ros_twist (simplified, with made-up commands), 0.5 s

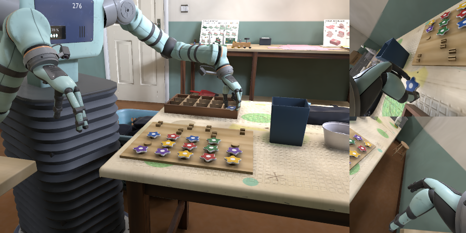R 419 -196 170, 0 0 -100, 100 0 0, 81, tips 13 -10 103, 18 89 104, 3 89 105. L 466 415 64, 1 -1 -100, -98 19 -1, 22, tips 13 -15 105, 13 -62 106, 5 -38 53. Base. Camera 936 -476 364, -61 73 -32, 77 64 0

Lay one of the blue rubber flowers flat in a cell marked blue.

right_twist: {linear: {x: 0.000, y: 0.001, z: 0.000}, angular: {x: 0.00, y: 0.00, z: 0.00}}
right_gripper: {position: 0.081}
right_thumb: {thumb_x: 0.000, thumb_y: 0.000, thumb_z: 0.000}
right_index: {index_x: 0.000, index_y: 0.000, index_z: 0.000}
right_middle: {middle_x: 0.000, middle_y: 0.000, middle_z: 0.000}
left_twist: {linear: {x: -0.075, y: 0.123, z: -0.012}, angular: {x: 0.01, y: 0.01, z: -0.10}}
left_gripper: {position: 0.008}
left_thumb: {thumb_x: 0.000, thumb_y: 0.000, thumb_z: 0.000}
left_index: {index_x: 0.000, index_y: 0.000, index_z: 0.000}
left_middle: {middle_x: 0.000, middle_y: 0.000, middle_z: 0.000}
cmd_vel: {linear: {x: 0.000, y: 0.000}, angular: {z: 0.000}}
